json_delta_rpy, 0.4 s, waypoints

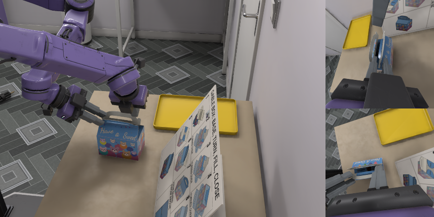R 573 -44 176, 4 47 -88, 100 -9 0, 0. L 463 -41 136, 73 23 -64, -9 -90 -42, 18. Base. Camera 761 -916 837, -10 80 -59, 99 12 0

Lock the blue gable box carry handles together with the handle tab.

{"right": {"position": {"x": 0.0, "y": 0.1, "z": 0.0}}, "left": {"position": {"x": -0.2, "y": 1.1, "z": -0.3}, "rotation": {"roll": 1.1, "pitch": 0.0, "yaw": 0.0}, "grip": 0.00}, "base": {"forward": -0.2, "left": 0.0, "turn_left": 0.0}}
